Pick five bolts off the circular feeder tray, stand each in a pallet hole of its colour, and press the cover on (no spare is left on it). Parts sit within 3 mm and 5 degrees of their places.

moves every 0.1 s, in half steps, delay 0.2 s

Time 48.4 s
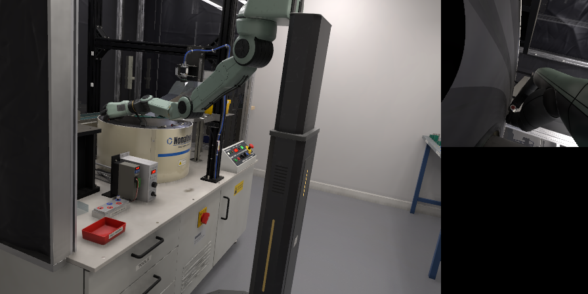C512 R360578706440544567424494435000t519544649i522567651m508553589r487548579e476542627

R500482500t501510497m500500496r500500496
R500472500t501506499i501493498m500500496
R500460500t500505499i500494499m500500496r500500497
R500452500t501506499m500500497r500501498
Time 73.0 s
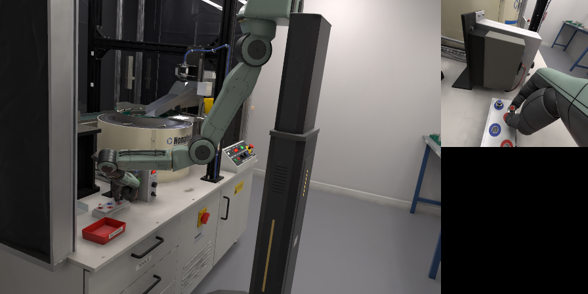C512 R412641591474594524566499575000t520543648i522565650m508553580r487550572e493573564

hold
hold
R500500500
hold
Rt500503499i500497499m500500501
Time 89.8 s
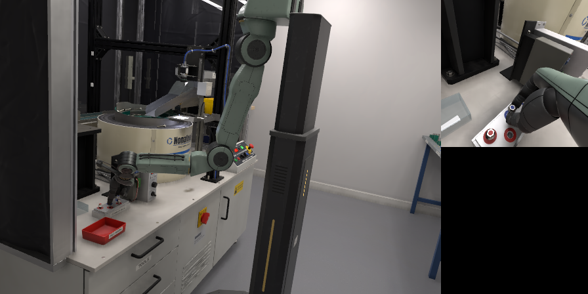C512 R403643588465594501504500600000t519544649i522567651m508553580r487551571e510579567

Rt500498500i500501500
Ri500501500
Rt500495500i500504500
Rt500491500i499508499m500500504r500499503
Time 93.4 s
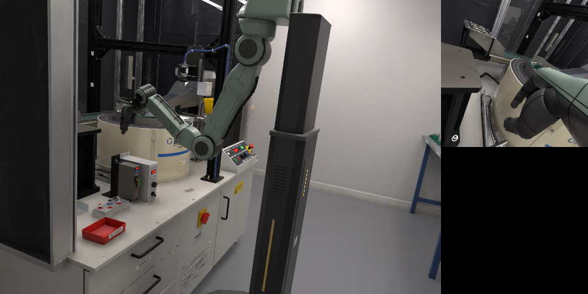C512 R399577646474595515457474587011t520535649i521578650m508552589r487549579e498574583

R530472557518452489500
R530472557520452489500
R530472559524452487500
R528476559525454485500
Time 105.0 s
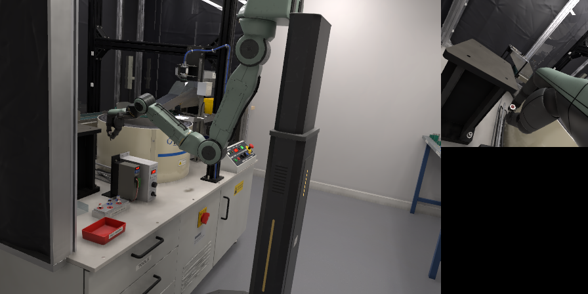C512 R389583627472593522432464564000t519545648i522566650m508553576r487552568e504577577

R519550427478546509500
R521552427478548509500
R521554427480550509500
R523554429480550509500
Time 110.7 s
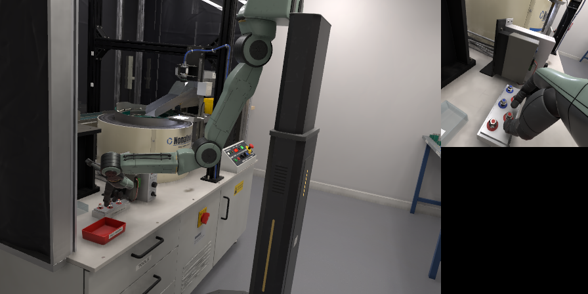C512 R406638578468593517540497592014t519532649i521578650m508552589r487549580e498575561

R498444500
R498456500
R500476500
R500492500
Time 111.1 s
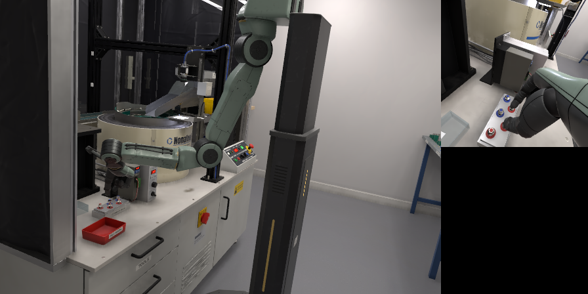C512 R406626578468593516540497592011t520535649i521578650m508552589r487549580e499575561

hold
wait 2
Rt500497500i500505501m500500503
Rt499484502i501518503m499502519
Rt499467502i504532502m498523546
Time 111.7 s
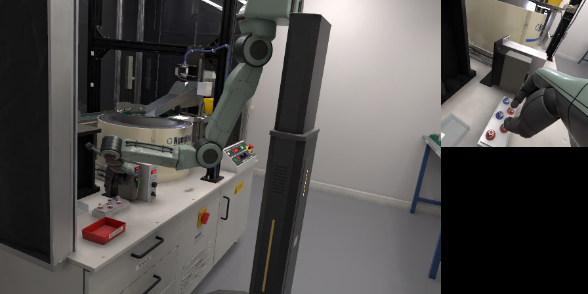C512 R406624578468593517540497592011t520535649i521578650m508552589r487549580e499575561

Rt500459499i508538499m499559555
Rt501467496m501570539
Ri506516497m502546514
Ri503507498m502523501
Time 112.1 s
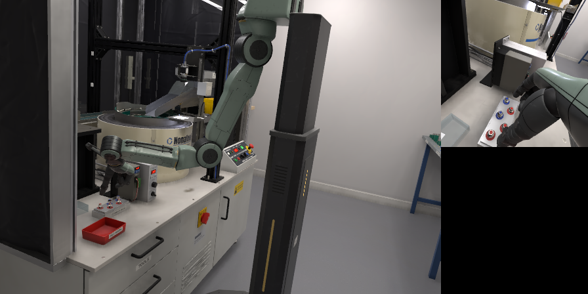C512 R406624578468593517540497592084t519499651i526615652m506588645r487549580e499575561

hold
Rt500501500i501499500m500499500
R492490498500490498500t500504501i500497500m500492499
R482478495500476494500t500507501i500494500m500489500
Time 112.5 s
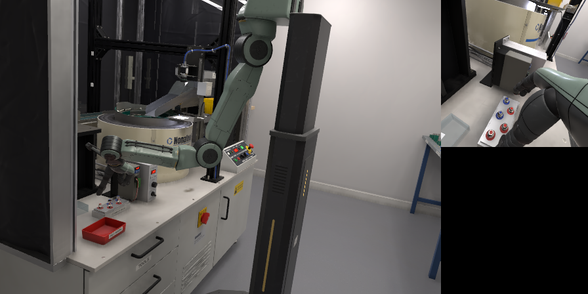C512 R406624578468593517540497592115t520487647i530623650m508625650r487549580e499575561

R472478489502464488500t500509501i500494499m500489500
R465486485501456486500t500511500i501494498m500489500
R459490483501452486500t500511500i501494499m500489500
R457492482501452486500t500511500i500492500m500489500
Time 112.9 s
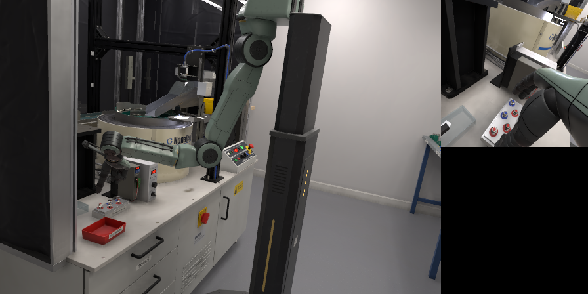C512 R401620576472595511519495598098t520496649i530614651m508612650r487549580e499575561

R457494480502452488500t500511500i500490500m500489500
R459496479502450488500t500511500i500489500m500489500
R457496480502450488500t500511500i500489500m500489500
R457498480502452488500t500510500i500489500m500489500
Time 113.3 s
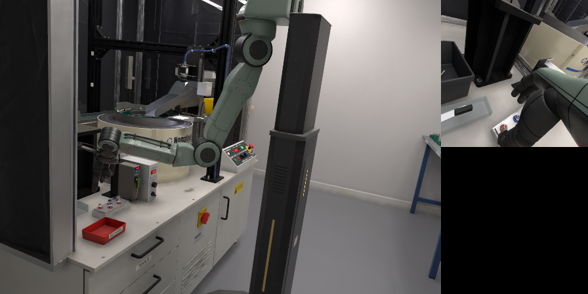C512 R392619572480598503481493598072t520510649i531603650m508598650r487549580e497574561

R455502480504452490500t500510500i500489500m500489500
R455506482504450490500t500509500i500489500m500489500
R457510486504450490500t500509500i500489500m500495500
R458512488502452490500t500510500i500495500m500496500
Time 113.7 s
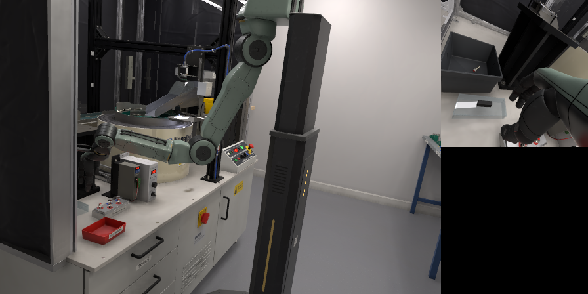C512 R383619567490600500446495584046t520522649i531590650m508584650r487549580e493573561

R458526494502456490500t500503500i500494500
R456538502502462494500t500504500
R464542507500476498500i500498500m500499500
R474536511498490500500t500508498i499497499m500496499r500500498
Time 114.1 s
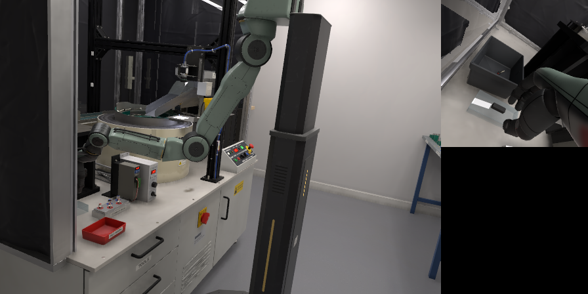C512 R373624565499600501419499559030t520530649i531581650m508579650r487549580e487570563

R488524506t500502500i500499500m500501500r500500501
Rm500501500r500500501
Rr500500501
hold
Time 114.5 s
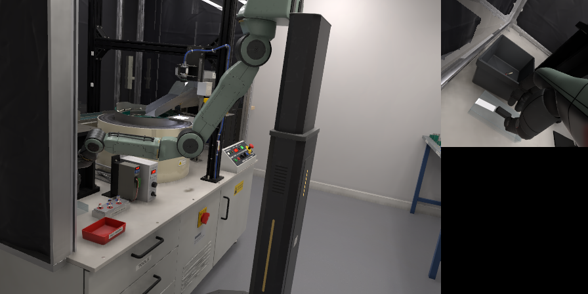C512 R368630567500600500415500553024t520535648i530578650m508577650r487549579e482568564

R500502502
R494510504
R488518506502498500500
R486526509
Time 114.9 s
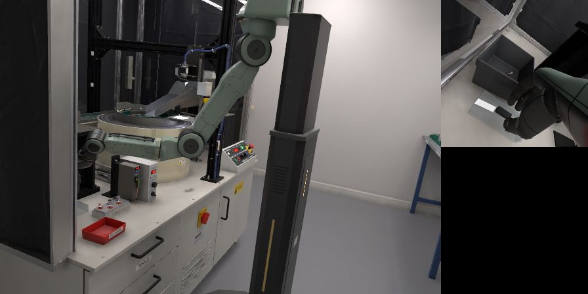C512 R368631567500600500415500553026t520533649i531578650m508578650r487549580e482568564

R486532509500500500500
R490532506
R496532502
R500526500
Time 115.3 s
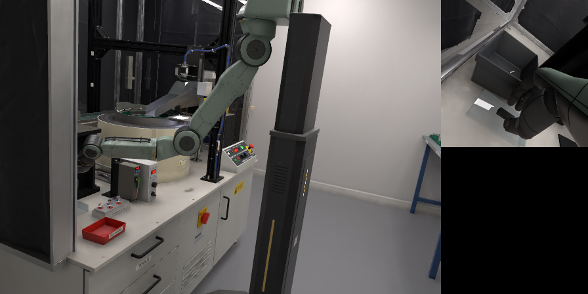C512 R365637569500600500415500552026t520533649i531578650m508578650r487549580e479566565

R500518500
R500510500
R500504500
hold
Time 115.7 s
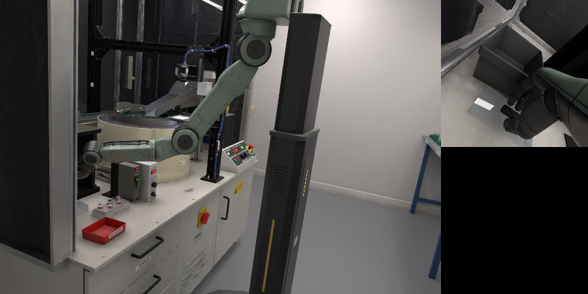C512 R365642569500600500415500552026t520533649i531578650m508578650r487549580e477565565

hold
R500504502t500502500i500498500m500499500
R498508502500498500500t500506500i500495500m500495500
R496504502i500494500
Rt500507500i500494500m500495500
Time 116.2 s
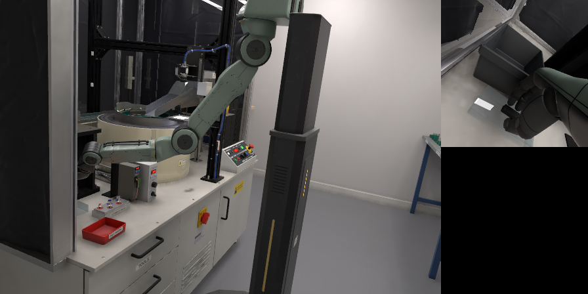C512 R365643569500600500415500552025t520534649i531578650m508578650r487549580e477565565

Rt500506500i500494500m500495500
R500504502t500507500i500494500m500495500
Rt500508499i500499500m500495500
Rt500504499i499497499m500499500
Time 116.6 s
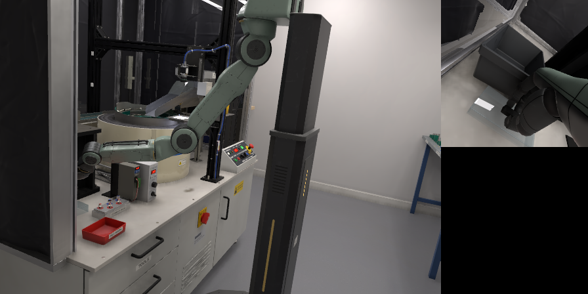C512 R365643569500600500414500551015t519538650i531571650m508572650r487549580e476565565

Rt501513496i499493498m500496498r500500498
Rt502522492i498488496m499492495r500500496
R502500502t503529489i497485495m499488494
R502492500i497486494r500500496
R504476498i497485494r500500497
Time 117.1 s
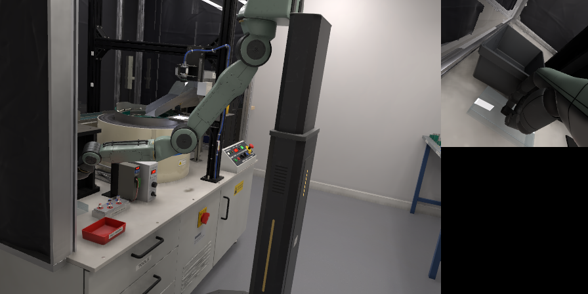C512 R364643569500600500414500551009t519541649i531569651m508569650r487549578e476565565

R506460496r500500497
R512450494r500501497
R516448489
R512468494r500501497
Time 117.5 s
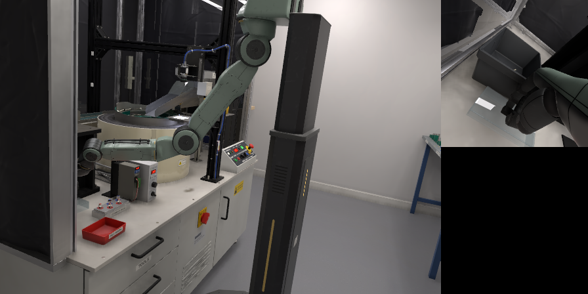C512 R365638569500600500414499552008t519542649i531568650m508569650r487549574e478566565

hold
R500500500r500501497
hold
R502496500
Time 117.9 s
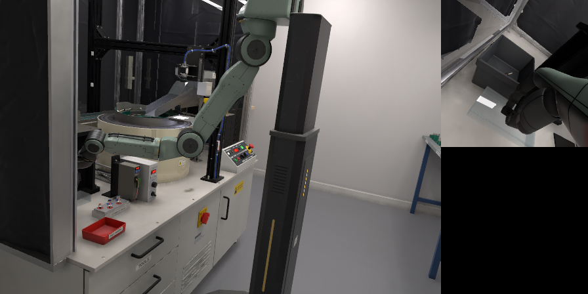C512 R368631568500600500414499552008t519542649i531568650m508569650r487550570e482568564

R506482504r500501499
R516468509
R537462523500498500500
R559462534500494500500
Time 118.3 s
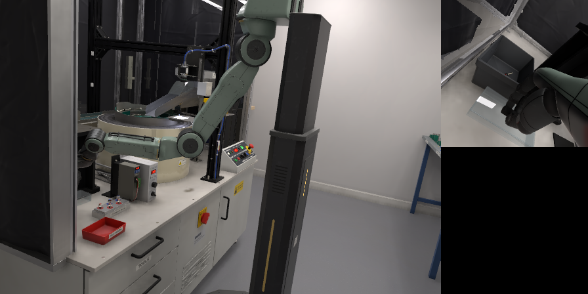C512 R368629568500600500414500551008t519542649i531568650m508569650r487551568e482568565

R571468539500494500500
R576474541500496500500
R578482541500496498500
R578490541500494498500
